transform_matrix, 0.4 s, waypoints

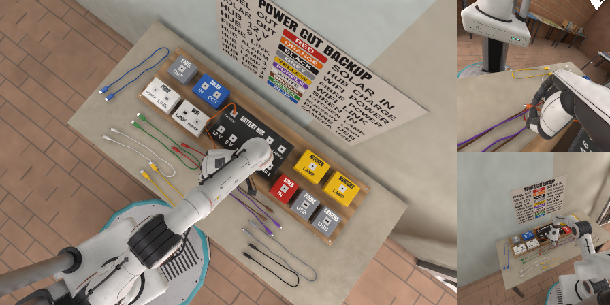R 530 140 49, -9 -15 -99, -86 52 0, 0, tips 24 52 155, 26 78 157, 9 64 89, -14 61 79, -31 59 72. Base. Camera 529 49 1277, 7 13 -99, 86 -51 0
matrix: -0.511 -0.855 -0.088 0.530 -0.843 0.518 -0.145 0.140 0.170 0.000 -0.986 0.049; gripper: 0.000; thumb: 0.024 0.052 0.155; index: 0.026 0.078 0.157; middle: 0.009 0.064 0.089; ring: -0.014 0.061 0.079; little: -0.031 0.059 0.072
base: 0.000 0.000 0.000

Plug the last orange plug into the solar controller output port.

matrix: -0.566 -0.798 0.207 0.576 -0.812 0.583 0.025 0.202 -0.141 -0.153 -0.978 0.182; thumb: 0.025 0.060 0.151; index: 0.027 0.071 0.153; little: -0.030 0.059 0.072
